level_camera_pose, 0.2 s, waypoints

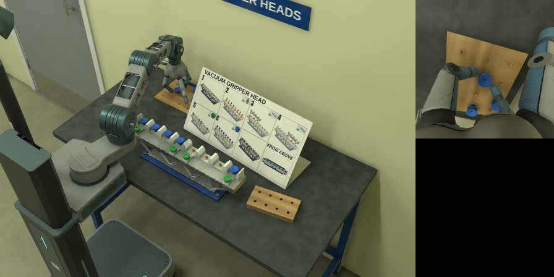R -194 1545 1863, 0 100 0, 92 0 38, 42, tips 0 -30 157, 124 0 138, 0 31 158, -124 0 138. Base. Camera 1579, -2 71 70, 100 3 0
R452886716500600500592500538042t500500500i500500500m500500500r500500500 B500500500

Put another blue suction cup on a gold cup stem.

R452888716500600500592500538042 B501500501
